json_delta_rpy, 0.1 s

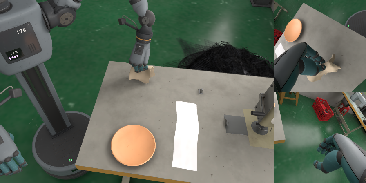R 410 -160 143, 0 0 -100, 100 0 0, 28, tips 15 25 124, 21 68 125, 4 68 125, -12 68 122, -28 71 109. L 274 391 108, -15 27 -95, -46 83 31, 0, tips 15 -39 125, 21 -53 126, 4 -52 126, -12 -47 122, -28 -49 110. Camera 828 -33 782, -51 38 -77, 60 80 1

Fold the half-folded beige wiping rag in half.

{"left": {"position": {"x": 5.2, "y": -8.5, "z": -8.5}, "rotation": {"roll": 3.6, "pitch": 2.2, "yaw": 0.1}}}
